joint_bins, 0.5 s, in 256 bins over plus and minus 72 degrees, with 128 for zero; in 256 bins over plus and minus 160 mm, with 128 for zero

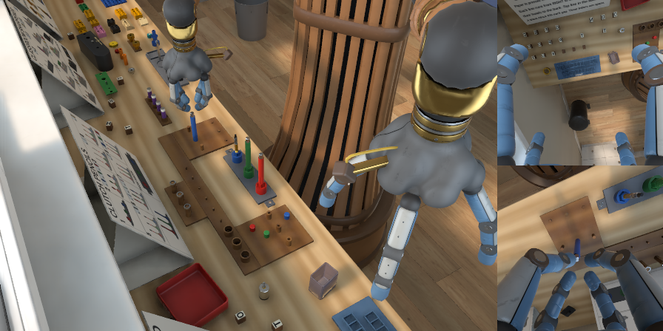R joints -64 -29 46 111 21 -90 32, 414 -289 163, 0 0 -100, 99 -17 0, 26, tips 0 -23 179, 22 0 179, 0 23 179, -23 0 179. L joints 7 52 3 61 -2 -113 80, 848 358 481, 0 0 -100, 0 -100 0, 195, tips 0 110 179, 110 0 179, 0 -110 179, -110 0 179. Torso joints 632. Camera 1302 361 1020, -61 -33 -72, -45 89 -2

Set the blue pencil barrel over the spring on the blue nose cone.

118 121 130 126 133 134 102 34 128 128 128 128 128 128 128 128 128 128 128 128 128 128 128 128 128 128 128 255 128 128 128 128 128 128 128 128 128 128 128 128 128
